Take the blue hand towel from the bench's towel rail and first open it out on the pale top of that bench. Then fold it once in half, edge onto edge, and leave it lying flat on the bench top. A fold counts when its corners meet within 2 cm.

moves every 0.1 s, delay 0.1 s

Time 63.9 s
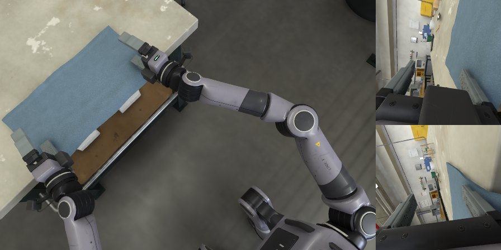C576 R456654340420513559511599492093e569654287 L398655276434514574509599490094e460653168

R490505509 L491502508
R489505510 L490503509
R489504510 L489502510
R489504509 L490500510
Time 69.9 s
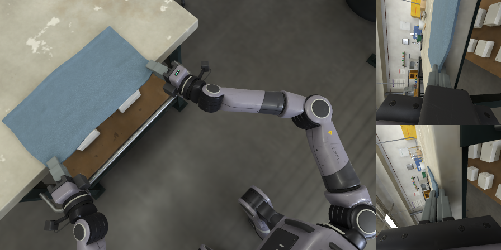C576 R469668333420522555518598488006e585665296 L406669263438522575514597482003e451664151

L500501500
hold
hold
hold
R500501500 L500498500
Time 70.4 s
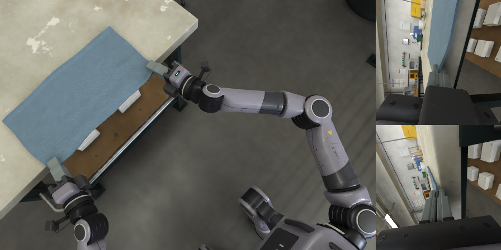C576 R469668333420521555518598488006e585665296 L407669263438523575514597482003e451664151

R501495500 L500493499
R504481497499501499500 L502479496500499500500
R507466494500502500500 L504464494501497500500
R508458493501502502500 L506456493502497501500e503478499
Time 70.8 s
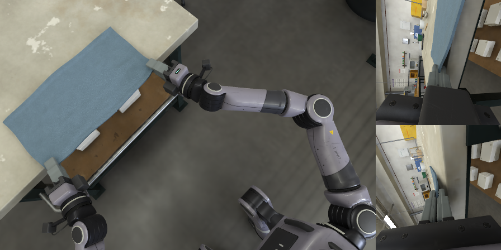C576 R470662332420523556518597487006e585663296 L407663262437522574514597483003e451662150

R508456495502502503500 L507455494502498502500e504477498
R507454495503501503500 L507453494503499503500e504480498
R506454494503500504500 L507454495504500503500e504483499
R505456495503500505500 L505457495504500504500e504485499
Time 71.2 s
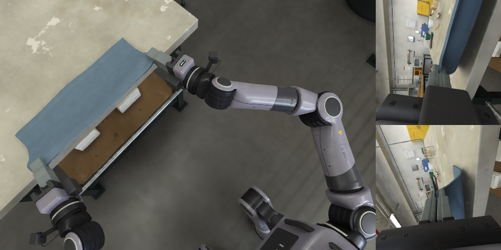C576 R474643330421518558514598490006e586656295 L410643259434518573512598487003e453653150

R505460496503500504500 L504460496504500504500e504487500
R504464497503500504500 L503464497504500504500e504488501
R503469498503500504500 L503468498504500504500
R502477499503500504500 L502475498504500503500
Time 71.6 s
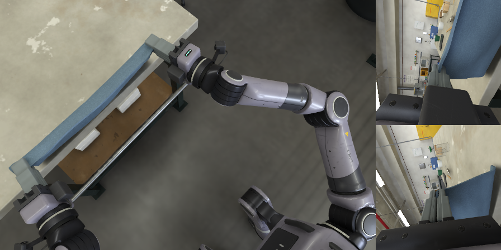C576 R475626328420510559508599494006e586649294 L411627258434510574506600492003e455647150

R501483499503500504500 L502483498504500502500
R500495499 L501495499502500502500
R500505499 L500505500
R500507500e503500501 L500507500
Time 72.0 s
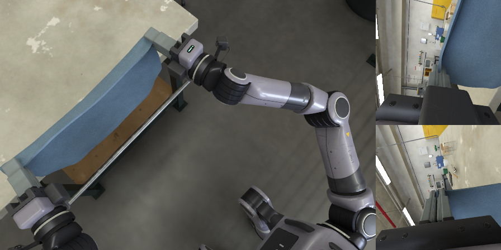C576 R476621328419505559504600497006e586648293 L412621257433505574503600496003e455646150

L500503500
hold
hold
hold
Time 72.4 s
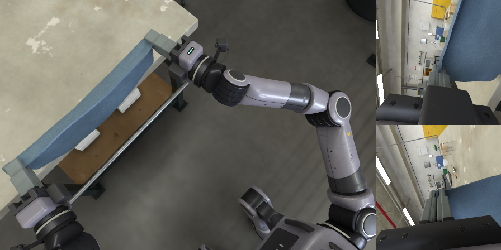C576 R476622328419505559504600497006e587648293 L412623257433505574503600496003e455647150

hold
hold
hold
hold
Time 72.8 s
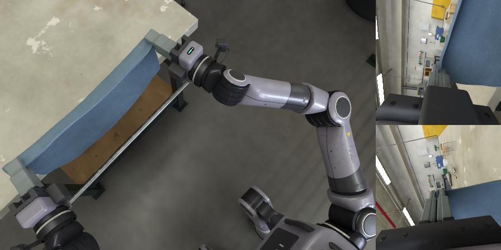C576 R476622328419505559504600497006e587648293 L412623257433505574503600496003e455647150

hold
hold
hold
hold
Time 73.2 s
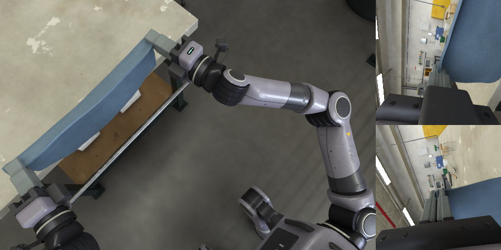C576 R476622328419505559504600497006e587648293 L412623257433505574503600496003e455647150

hold
hold
hold
hold
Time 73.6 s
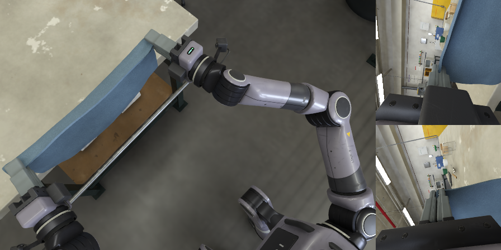C576 R476622328419505559504600497006e587648293 L412623257433505574503600496003e455647150

hold
hold
hold
hold
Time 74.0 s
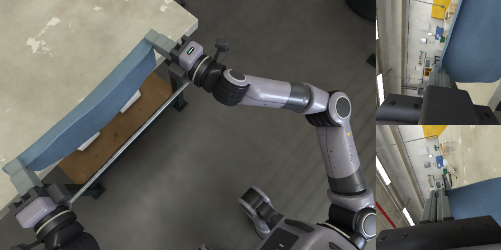C576 R476622328419505559504600497006e587648293 L412623257433505574503600496003e455647150

hold
hold
hold
hold
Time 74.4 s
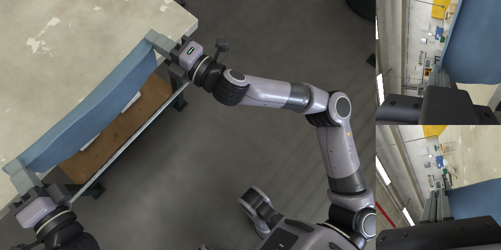C576 R476622328419505559504600497006e587648293 L412623257433505574503600496003e455647150

hold
hold
hold
hold
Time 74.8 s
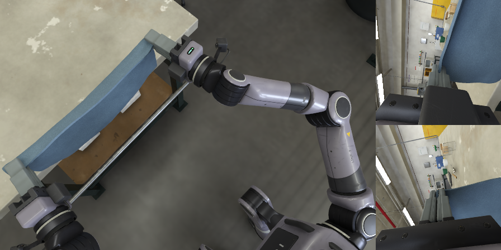C576 R476622328419505559504600497006e587648293 L412623257433505574503600496003e455647150

hold
hold
hold
hold
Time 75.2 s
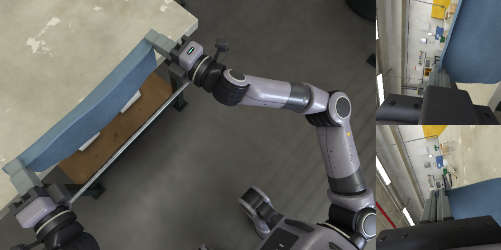C576 R476622328419505559504600497006e587648293 L412623257433505574503600496003e455647150

hold
hold
R501510500 L500509499
R501520501 L499517499
R494518507501500501500 L492516506501500501500
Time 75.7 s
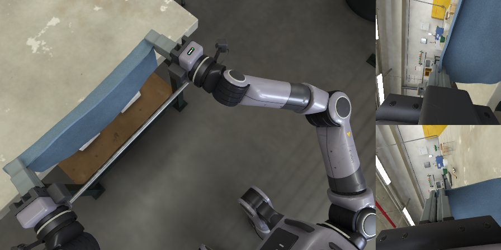C576 R476624328419505559504600497006e587649294 L412624257433505574503600496003e455647149

R485509514501500502500 L485508513502500501500e502503511
R478504519501500502500 L479503519502500502500
R477502521502501503500 L476500521503500502500
R476503522 L475503522502500502500
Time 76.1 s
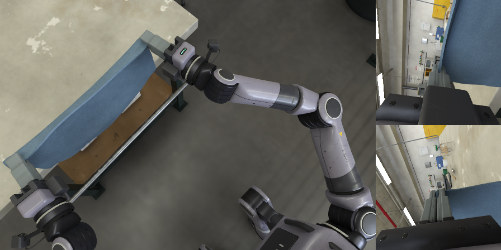C576 R470629333419503559502600498006e583652293 L406628262433503575502600498003e455650154

R476507522501500501500 L476506522
R477510521e471499483 L477509521
R478513520500500500500 L478513520
R482517516498500498500 L481519517498500498500
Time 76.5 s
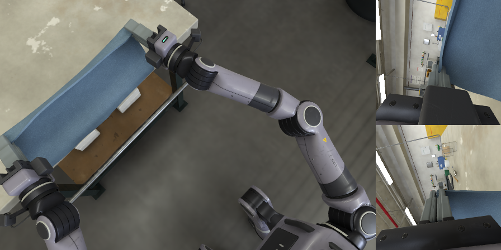C576 R460632342419501559500600499006e570653287 L396631271434500575500600499003e460651167

R486523513496500495500 L485526513496500495500
R491527509496501494500 L491530509495500495500
R494531505497501495500 L494533506495500496500
R497533504498500496500 L496534504496500497500
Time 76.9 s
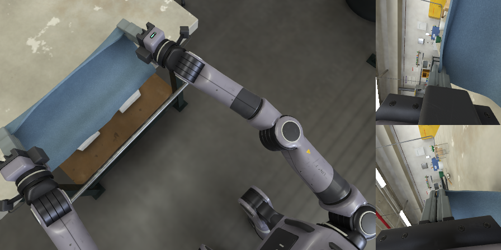C576 R454641348419508559506600495006e557654278 L390641277434508575505600494003e468654180

R498531502498500497500 L498532502497499497500
R499520500498500498500 L499521500
L500506500499500499500
R501500500 L500500499
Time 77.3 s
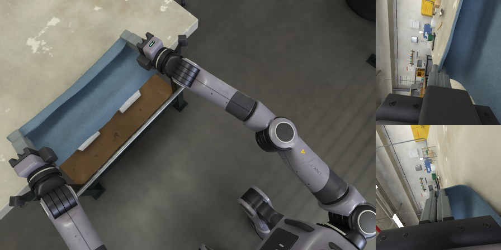C576 R453654349420513559511599492006e557659279 L389654278434513574509599490003e467659180

hold
hold
hold
hold
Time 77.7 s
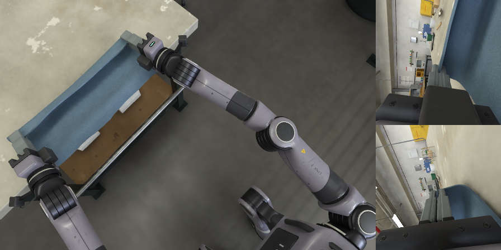C576 R453654349420514559511599492006e557659279 L389654278434514574509599489003e467658180

hold
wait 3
R504500494500500499500 L505501495499500499500
R509503489499500497500 L510504488498500498500
R512505487498500497500 L512506484497500498500e478494465
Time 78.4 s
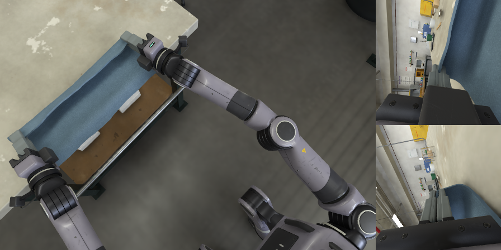C576 R453654348420514559511599492006e559659281 L390654278434515574510599489003e465658178

R513508485497500497500e526495517 L514508483497500497500
R516508483497500497500e527496516 L517509482497500497500
R516509483 L517510482498500498500
R515511485499500498500 L515511485498500498500
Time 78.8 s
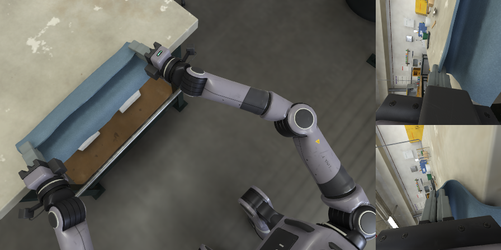C576 R459657341421520558516598488006e571657289 L396657270435520573513598485003e457657163

R513512488 L513512487
R511512489499499499500 L512512489
R509512491 L509512491
R508510493 L507510493
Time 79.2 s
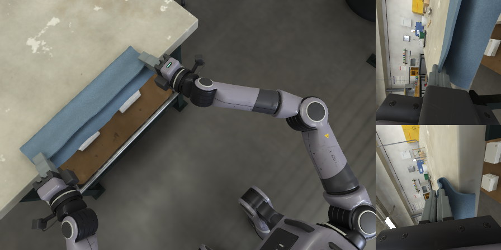C576 R465662336421522558518598487006e580660294 L402662264435522573515598484003e453659154

R505508496 L505507495
L502504498
hold
hold
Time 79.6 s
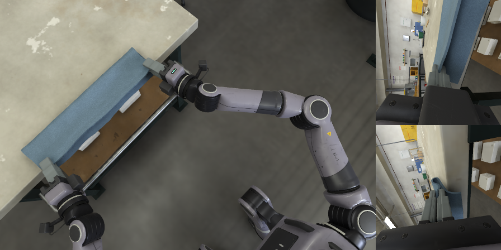C576 R468665334421522557518597487006e583662295 L404665262435522573515598484003e452661151

hold
hold
R501500499500501500513 L501500500499500500516
L501499499
R501499499500500500500 L501499499500500500500
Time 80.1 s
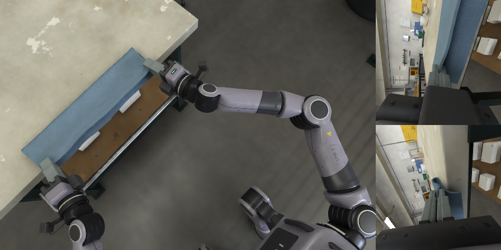C576 R468665333422522558518597487006e583662295 L404665262435523573515597483003e452661152

R501498500500500500515 L500499499500500500518
L500499500
R500501501 L499499499
R501501501
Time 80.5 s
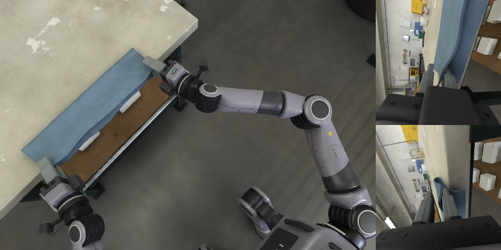C576 R468664333422522558518598487021e583661295 L404665262435522573515597483021e452660151

R503501501 L499499498e500496497
R508501504 L498500493e499495491
R513501507 L495500486e497499486
R517499509 L492499481e496502482
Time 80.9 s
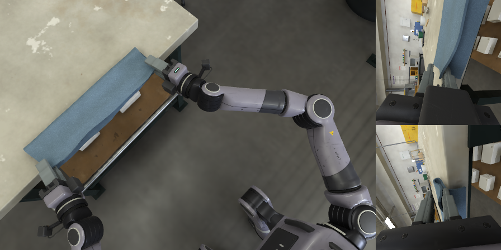C576 R471664334422522558518597487021e584661296 L403664259435523572515597483021e452659150

R520495508500499500526 L493496479500500500526e497499479
R519485501 L501485482
R516477493e515485501 L508476487
R508482492e506489500 L507482494
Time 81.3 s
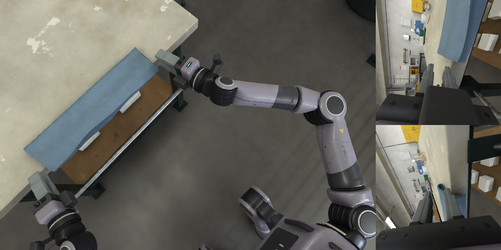C576 R478660336421522557518597487042e592660298 L402660252435522573515597483021e450658142

R502494497e500497500
hold
hold
R500499500
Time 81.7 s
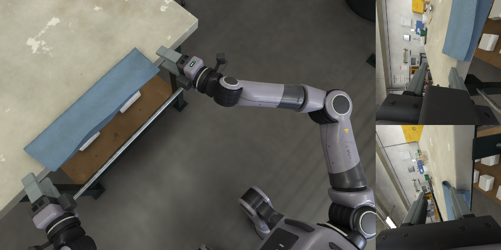C576 R480657335421522557518597487047e594658297 L403657251435523572515597483047e451656140

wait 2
R488489497502500502530 L504489514503500502530
R475480494503500505540 L507480529505500504540
R468481492503500505540 L508481536504500504540
R467488492503501504540 L507487537503500503535
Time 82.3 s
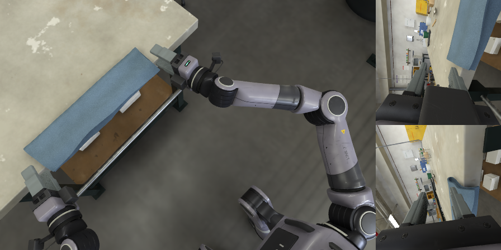C576 R474652333420518558515598489047e589657296 L405653257434518573512598487059e452656146

R463494491502500502523e464496484 L506494539e513496539
R463502492e464497482 L504502538e515498538
R477509495e478503489 L502510523e509504523
R492517498e494508498 L501516508e501509506
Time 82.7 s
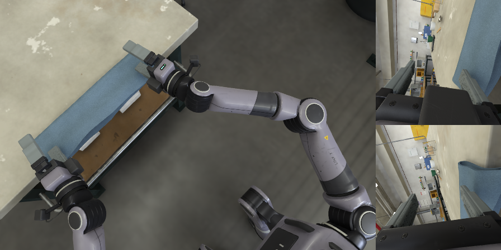C576 R459649330420514558511599492087e574656290 L407650273434514574509599489094e457654163

R500512501 L500512500e498507499
L500504500e499502499
R497502504 L496501503e502500504
R493502507 L492501507e505500508
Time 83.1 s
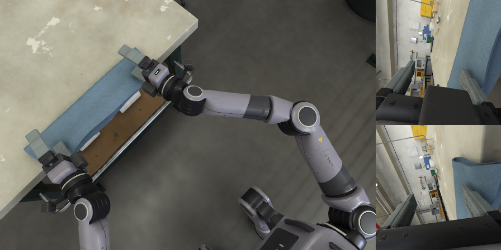C576 R457653329420514558511599492094e572658290 L408654275434514574509599489094e457657164

R489502510 L489501510e507501515
R486503513 L486501512e510500519
R484503514 L485502514
R485503514 L485501514
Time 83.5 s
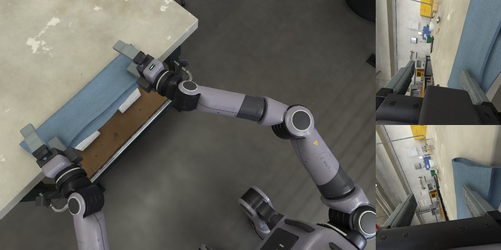C576 R453653333420514558511599492094e567657286 L403654279434514574509599489094e461657170

R486503514 L486502513
R487503513 L487501512
R491503509 L491501508
L496501504501500500500
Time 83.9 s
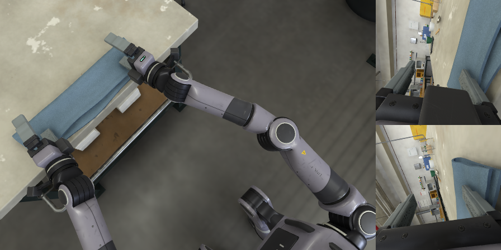C576 R447653339420514558511599492093e556658277 L397654284434514574509599489094e469658182

R500496501 L499494499
R502487498 L503485497
R503485497 L503484497
L502491498
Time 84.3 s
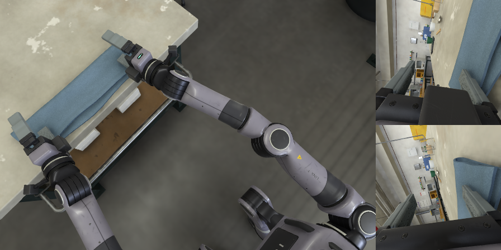C576 R446651339420514558512599492094e554657275 L397652285434514574509599490094e471657184

hold
hold
hold
hold
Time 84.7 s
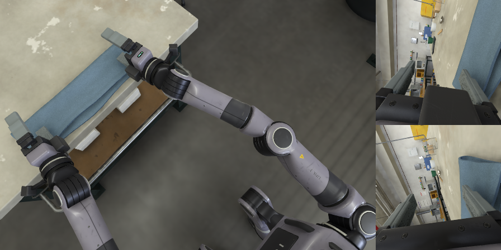C576 R447649339420514558511599492094e554656275 L397649284434514574509599490094e471656183

R508496496499500499500 L505497493499501500500
R517494491499499498500 L511495485498501499500
R522492490499499498500 L512493479498501498500e477487463
R520495489498498498500 L513495481498502498500e483489468
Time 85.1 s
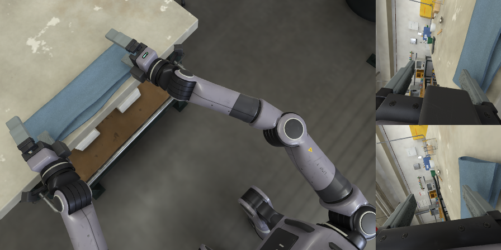C576 R452647336420516558513599491094e561654281 L401648280435515574510599488094e465654176

R526492485498497497500 L516493474497502497500
R537489480497497496500e544486521 L524489465496503497500
R543486477497497496500e547485518 L528486459495504497500
R545486476497496495500e546487514 L529487457495504496500
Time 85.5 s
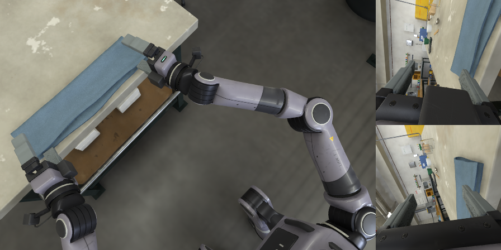C576 R465643329419521554518598488094e576650290 L409644268438521576513598483094e457649160

R544488477496496494500e542491510 L528488459495504496500
R545487476496496494500e540490506 L528487458495504496500
R533490482497497496500 L521490469496503497500
R514496492 L510496486
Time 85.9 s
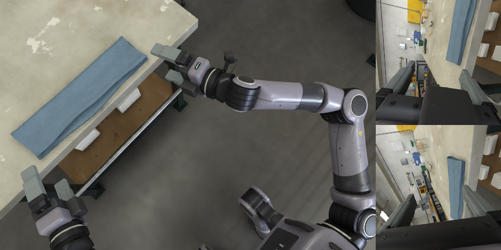C576 R484638319418530549525596485094e596646294 L420638250444529577517596476094e454644140

hold
R499501500
hold
hold
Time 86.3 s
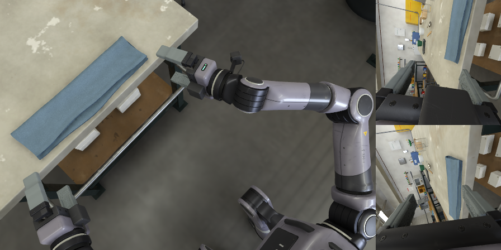C576 R485637318418531548526595484094e599645295 L422638248444531577518595475094e454644137

R500500500
hold
hold
hold
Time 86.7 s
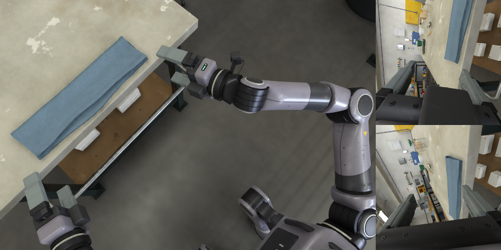C576 R485637318418531548526595484094e599645295 L422638248445531577518595475094e454644137

hold
hold
hold
hold
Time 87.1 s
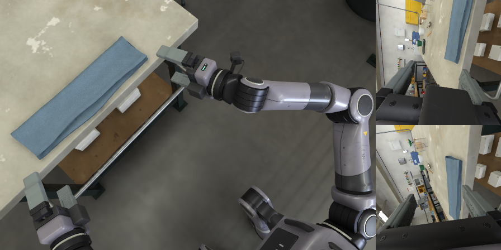C576 R485637318418531548526595484094e599645295 L422638248445531577518595475094e454644137

done
